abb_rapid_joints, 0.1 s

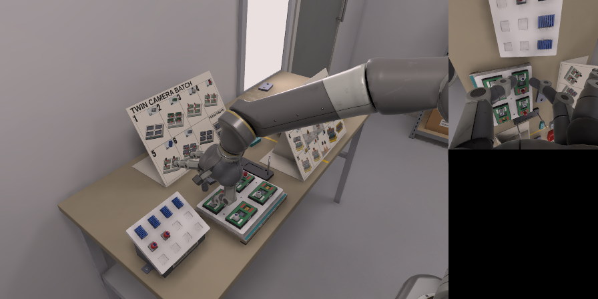R joints -2 16 13 105 -20 45 6, 645 120 143, 35 5 -94, 94 2 35, 23, tips 0 -24 176, 30 125 157, 0 22 178, -30 125 157. Torso joints 623. Base. Camera 166 517 739, 59 -55 -59, -68 -73 0
MoveAbsJ [-1.5,16.1,12.7,105.4,-20.4,45.1,5.7], vmax, fine, tool0;
g_MoveTo 23.1;
Set_thumb [0.0,-24.3,175.6];
Set_index [30.3,124.6,157.2];
Set_middle [0.0,22.0,177.8];
Set_ring [-30.3,124.5,157.0];
Set_torso [623.5];
Set_base [0.0,0.0,0.0];

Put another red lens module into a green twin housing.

MoveAbsJ [-9.7,13.5,10.4,109.2,-23.3,38.8,27.0], vmax, fine, tool0;
g_MoveTo 23.2;
Set_thumb [0.0,-24.4,175.5];
Set_index [30.3,124.1,157.8];
Set_middle [0.0,21.8,177.8];
Set_ring [-30.3,124.4,157.5];
Set_base [-0.1,0.0,0.0];
